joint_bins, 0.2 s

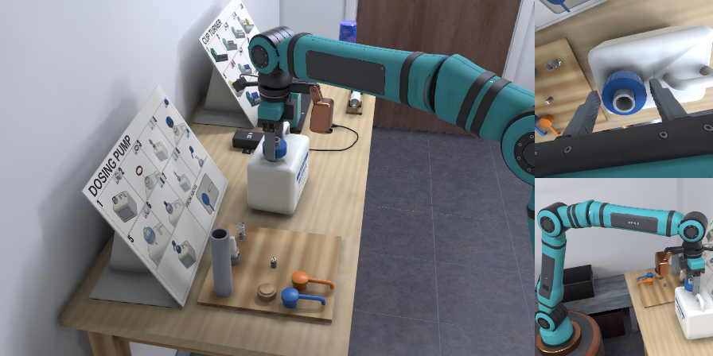R joints 15 15 80 0 84 151, 792 -193 162, 0 1 -100, 24 -97 -1, 67. Camera 297 756 815, 39 -72 -57, -88 -47 -1

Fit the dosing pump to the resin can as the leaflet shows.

128 128 127 128 129 94 156
